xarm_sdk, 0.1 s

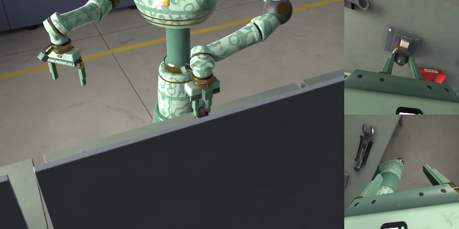R 379 -276 1091, 0 0 -100, 0 -100 0, 110. L 313 211 1023, 0 0 -100, -76 65 0, 36. Base. Camera 1418 590 1927, -72 -32 -62, -38 92 -4
right.set_servo_cartesian([379.0, -275.8, 1091.1, -180.0, 0.0, 0.0])
right.set_gripper_position(850)
left.set_servo_cartesian([313.2, 211.3, 1023.2, -179.9, 0.0, -130.9])
left.set_gripper_position(281)
base.move(0.0, 0.0, 0.0)

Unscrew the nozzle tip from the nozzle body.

right.set_servo_cartesian([379.1, -275.9, 1091.0, -180.0, 0.0, 0.0])
left.set_servo_cartesian([312.8, 211.3, 1023.9, -179.9, 0.0, -158.6])
base.move(0.1, 0.1, 0.0)
